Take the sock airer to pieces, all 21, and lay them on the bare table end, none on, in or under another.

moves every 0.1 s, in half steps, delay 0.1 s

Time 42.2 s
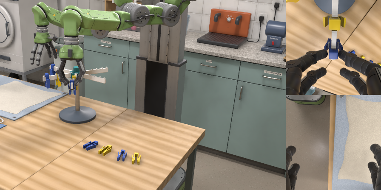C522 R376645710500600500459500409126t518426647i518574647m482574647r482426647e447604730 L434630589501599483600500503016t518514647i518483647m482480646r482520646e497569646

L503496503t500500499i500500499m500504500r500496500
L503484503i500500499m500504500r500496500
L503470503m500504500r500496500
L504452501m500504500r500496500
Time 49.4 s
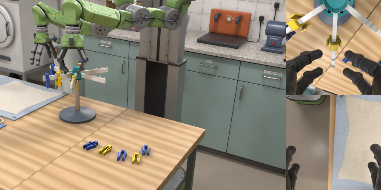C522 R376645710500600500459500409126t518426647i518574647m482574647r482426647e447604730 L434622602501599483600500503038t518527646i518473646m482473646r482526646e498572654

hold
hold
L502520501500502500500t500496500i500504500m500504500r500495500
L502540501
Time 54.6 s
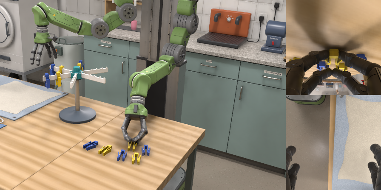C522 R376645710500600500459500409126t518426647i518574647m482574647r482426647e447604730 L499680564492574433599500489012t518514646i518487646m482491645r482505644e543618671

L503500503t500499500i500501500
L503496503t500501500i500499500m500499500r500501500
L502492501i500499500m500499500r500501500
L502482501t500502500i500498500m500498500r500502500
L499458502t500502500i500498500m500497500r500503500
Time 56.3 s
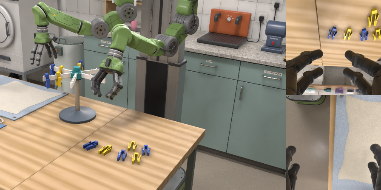C522 R376645710500600500459500409126t518426647i518574647m482574647r482426647e447604730 L466635580477584452590500456038t518527646i518474646m482473646r482527647e531606664

L416442537512524494500
L413450540511524493500
L410458540511524493500
L406468542511526493500
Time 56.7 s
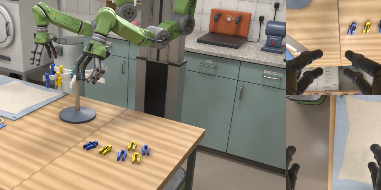C522 R376645710500600500459500409126t518426647i518574647m482574647r482426647e447604730 L445622589473590464579499439038t518527646i518474646m482473646r482527647e515592657

L406474542511526493500
L405486544509524492500
L403494543508524494500
L403502543508524494500
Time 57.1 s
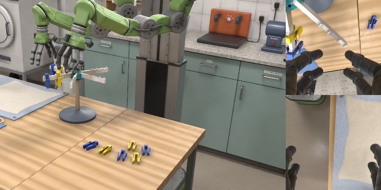C522 R376645710500600500459500409126t518426647i518574647m482574647r482426647e447604730 L426618597474593475568500427038t518527646i518474646m482473646r482527647e504583655

L406508539506522492500
L418512537505520494500
L436512531503516497500
L466508516
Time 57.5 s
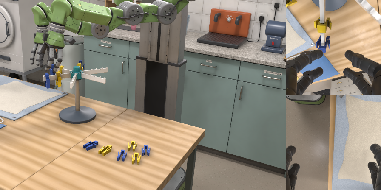C522 R376645710500600500459500409126t518426647i518574647m482574647r482426647e447604730 L406620606477596484555500417038t518527646i518474646m482473646r482527647e488567653

L492502506500502503500
hold
hold
L504498498500500500500
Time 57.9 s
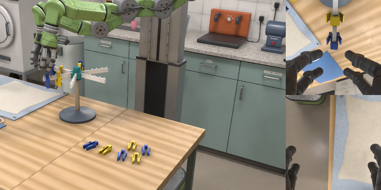C522 R376645710500600500459500409126t518426647i518574647m482574647r482426647e447604730 L401622608476596486552500415038t518527646i518474646m482473646r482527647e485563653

L503498500
L502510501t500496500i500504500m500504500r500495500
L503530503
L504536501t500496500i500504500m500504500r500495500
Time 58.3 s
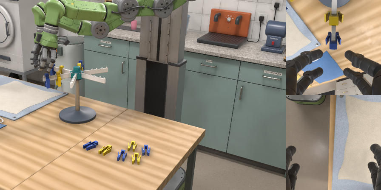C522 R376645710501600500459500409126t518426647i518574647m482574647r482426647e447604730 L401622608477596486552500415036t518526646i518474646m482474646r482526647e484562653

L506528499t500496500i500504500m500504500r500495500
L504514501499498502500t500496500i500504500m500504500r500495500
L506504502t500496500i500504500m500504500r500495500
Lt500496500i500504500m500504500r500495500
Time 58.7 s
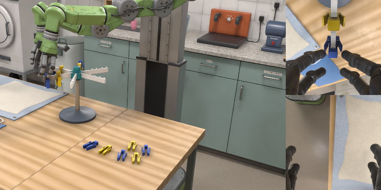C522 R376645710500600500459500409126t518426647i518574647m482574647r482426647e447604730 L401629608477596486553500415025t518520646i518479646m482479646r482520647e484564653

Lt500496500i500504500m500504500r500495500
Lt500496500i500504500m500504500r500495500
Lt500496500i500504500m500504500r500495500
L504492501t500496500i500504500m500504500r500496500
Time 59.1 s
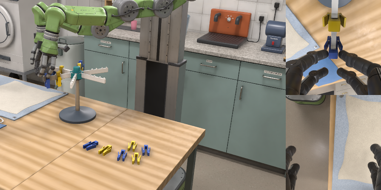C522 R376645710500600500459500409126t518426647i518574647m482574647r482426647e447604730 L401629608477596485553500415015t518515646i518484646m482484646r482514647e485565653

L504478501t500501500i500499500m500504500
L505460504t500499500i500502500m500501500
L505444504t500494498i500509497m500506498r500493497
L506436502t500490496i500515494m500511495r500487494
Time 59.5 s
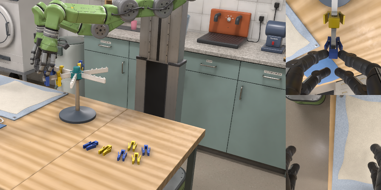C522 R376645710500600500459500409126t518426647i518574647m482574647r482426647e447604730 L401625608476596485553500415014t518515647i518484647m482488646r482510647e485564653

L506432502t500488495i500517493m500513494r500486493
L506448502
L504474501i500517493m500511495r500490495
L504492501
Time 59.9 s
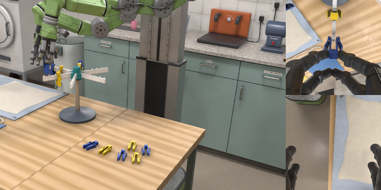C522 R376645710500600500459500409126t518426647i518574647m482574647r482426647e447604730 L401612608476596485553500415010t518513646i518486646m482492644r482504644e484558653

hold
hold
hold
hold
L507498504
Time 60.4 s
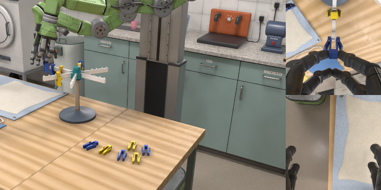C522 R376645710500600500459500409126t518426647i518574647m482574647r482426647e447604730 L401611608477596485553500415010t518513646i518486646m482493644r482504644e484557653

L507498504
hold
hold
hold
L520494475497496503500t500490496i500514494m500508497r500492497e510514490
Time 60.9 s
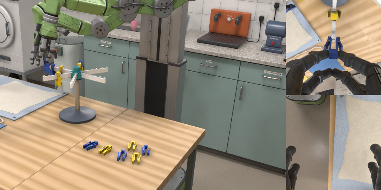C522 R376645710500600500459500409126t518426647i518574647m482574647r482426647e447604730 L401611608477596485553500415010t518513646i518486646m482493644r482504644e485558653

L539492446495490506500t500492497i500512495m500506498r500494498e526528480
L557498427495486509500t500493497i500511496m500504498r500496498e536538475
L567502418494482511500t500493498i500510497m500504499r500496499e544542474
Re496498499 L574512419492480509500t500494498i500509497m500503499r500497499e546554478
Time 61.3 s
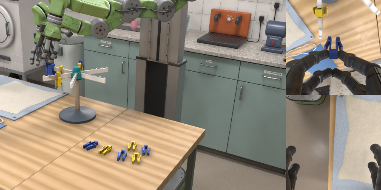C522 R376645710501600500459500409126t518426647i518574647m482574647r482426647e447605730 L409611596473594480559500420011t518513646i518486646m482492645r482504644e492566648

L576522425490480510500i500509497
L579534435490480510500m500502499r500498499
L581542442490480510500i500508497
L584550450490480510500t500495498
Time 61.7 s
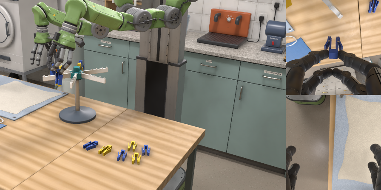C522 R376645710500600500459500409126t518426647i518574647m482574647r482426647e447604730 L423615581470591471569500428011t518513647i518486647m482492645r482505645e501576646

L585558456490482510500
L583564464491482508500
L582568472489482507500
L581572476489482507500
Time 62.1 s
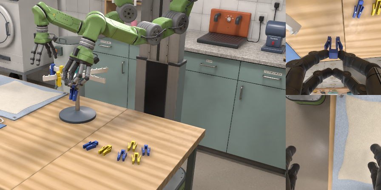C522 R376645710501600500459500409126t518426647i518574647m482574647r482426647e447604730 L440627571469587461579501438011t518513647i518486647m482491645r482505645e513591648

L580572478489482507500
L579572479489482507500
L580574480488484506500
L582574479488484506500
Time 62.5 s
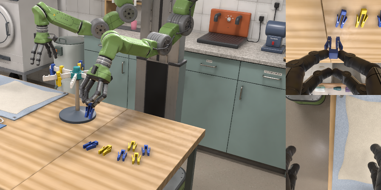C522 R376645710501600500459500409126t518426647i518574647m482574647r482426647e447604730 L457643565470582451586501449011t518513647i518486647m482491645r482505645e525604654

L580572480489482504500
L578574481489482504500
L574572485489484504500
L557564515492490504500
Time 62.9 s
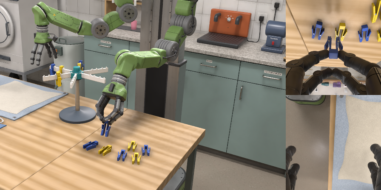C522 R376645710500600500459500409126t518426647i518574647m482574647r482426647e447604730 L476661560475576440592500461011t518513647i518486647m482491645r482505645e536614662

L537556546
L524554559
L520552552
L513550534
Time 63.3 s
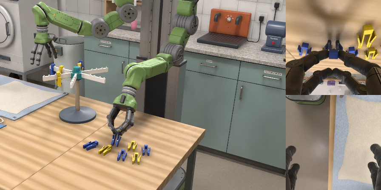C522 R376645710500600500459500409126t518426647i518574647m482574647r482426647e447604730 L483671567476574438593500464011t518513647i518486647m482491645r482505645e542618670

L507540516
L504524508i500507498m500502499
hold
hold
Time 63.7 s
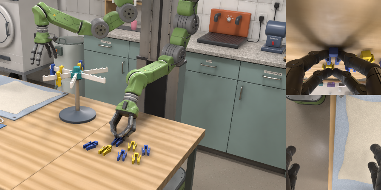C522 R376645710500600500459500409126t518426647i518574647m482574647r482426647e447604730 L485680572476574437593500464011t518514647i518486647m482491645r482505645e544620673

hold
L502498501t500497499i500503499m500501500r500499500
L502496501t500501500i500501500m500501500r500500501
L503490500i500499500m500499500r500501500
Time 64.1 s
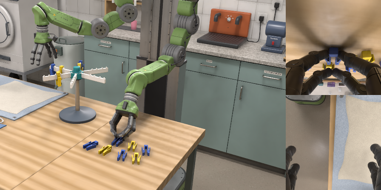C522 R376645710500600500459500409126t518426647i518574647m482574647r482426647e447604730 L485679572476574437593500464012t518514647i518486647m482491645r482505645e544620673

L502480501t500502500i500499500m500498500r500502500
L497458503t500502500i500498500m500497500r500503500
L492434506503502500500t500503500i500497500m500497500r500503500
L479416516507508498500t500507500i500492500m500490501r500513501
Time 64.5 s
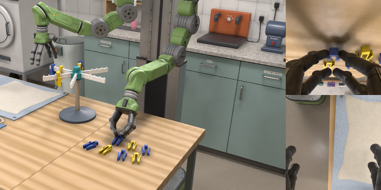C522 R376645710500600500459500409126t518426647i518574647m482574647r482426647e447604730 L484675572476574438593500464016t518516647i518484647m482489645r482507645e544620674

L463410527509514495500t500511500i500489500m500486501r500518501
L449408534513516493500t500508500m500487501
L443410539516518493500r500509500
L440410542516520493500r500504500
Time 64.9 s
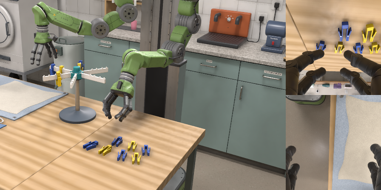C522 R376645710500600500459500409126t518426647i518574647m482574647r482426647e447604730 L475655579473580446589500455037t518527647i518474647m482475646r482524646e540614671

L440412542515520491500
L437414542515520491500
L435416545516520490500
L429422546516520490500
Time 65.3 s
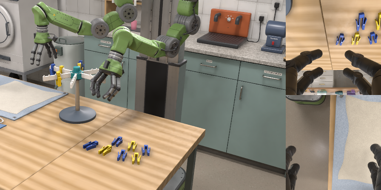C522 R376645710500600500459500409126t518426647i518574647m482574647r482426647e447604730 L464639587471585457583500444039t518527647i518473647m482473647r482526646e533608667

L424428546514522489500
L417440548516522487500
Re498498499 L413450550516522487500e420438471
L408462549516522487500
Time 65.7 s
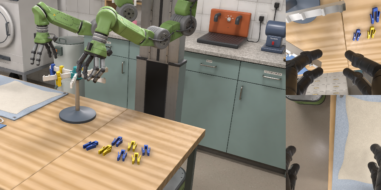C522 R376645710500600500459500409126t518426647i518574647m482574647r482426647e447604730 L445623598474593472572499431039t518527647i518473647m482473647r482526646e515592659

L403474550514524486500
L401488548513522487500
L404500548510520488500
L416510540509518489500
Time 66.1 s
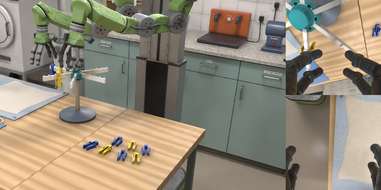C522 R376645710500600500459500409126t518426647i518574647m482574647r482426647e447604730 L426619607480597484562500421039t518527647i518473647m482473647r482526646e502581657

L434512531506514492500
L465508518503508497500
hold
L504500501
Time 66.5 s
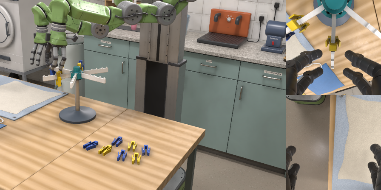C522 R376645710500600500459500409126t518426647i518574647m482574647r482426647e447604730 L411622615487599491553499415039t518527647i518473647m482473647r482526646e489569656

L506498499
L504502501t500496499i500504499m500503500r500498500
L503520500t500494499i500506499m500505500r500496500
L501538498r500496500
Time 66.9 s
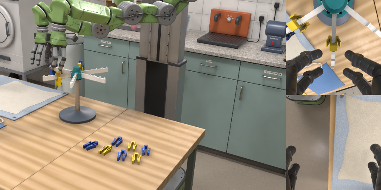C522 R376645710500600500459500409126t518426647i518574647m482574647r482426647e447604730 L412622614486599491553500415035t518525647i518474647m482475646r482526646e489570656

L503536497t500496500i500505500m500505500r500496500
L503522500500500503500t500496500i500504500m500505500r500496500
Lt500496500i500504500m500505500r500496500
L506502502t500496500i500504500m500505500r500496500
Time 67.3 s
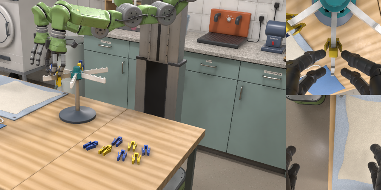C522 R376645710501600500459500409126t518426647i518574647m482574647r482426647e447604730 L411629614485598491553500415024t518520646i518480646m482480647r482521646e489572656

Lt500496500i500504500m500505500r500496500
Lt500496500i500504500m500505500r500496500
Lt500496500i500504500m500505500r500496500
L504496501t500496500i500504500m500504500r500496500
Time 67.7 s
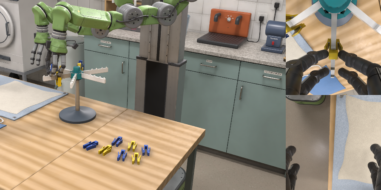C522 R376645710500600500459500409126t518426647i518574647m482574647r482426647e447604730 L411629614485598491553500415015t518515646i518484646m482486647r482517646e490573656

L504484501t500501500i500499500r500496500
L504470501t500499500i500501499m500501500r500498500
L504452501t500495498i500508497m500506497r500495498
L503438503t500490496i500514494m500512494r500490495
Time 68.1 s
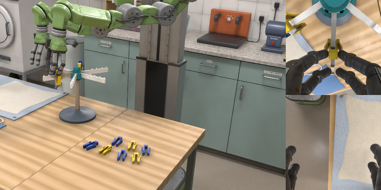C522 R376645710501600500459500409126t518426647i518574647m482574647r482426647e447604730 L411626614485598491553500415014t518514647i518484647m482489647r482512646e490572656

L503432503t500488495i500518493m500515493r500486494
L503438503r500490495
L504460501m500509496
hold
